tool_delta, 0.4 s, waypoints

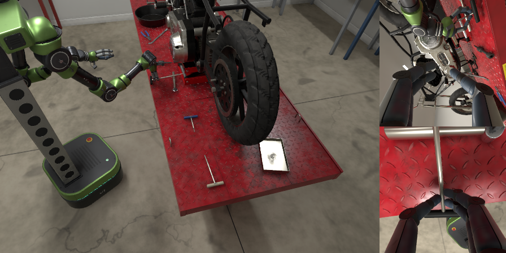R -211 1138 1431, 16 99 4, 18 1 -98, 3, tips 0 -11 145, 12 9 146, -12 9 147. L -493 953 1436, 97 0 25, -14 82 56, 26, tips 0 22 145, 12 -21 146, -12 -21 146. Base. Camera 1906, 2 76 65, 100 -2 0

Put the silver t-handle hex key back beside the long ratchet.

R545497520501505500497t500511495i500490496m500489495 L500500500500500500501t500500500i500500500m500500500 B500500500
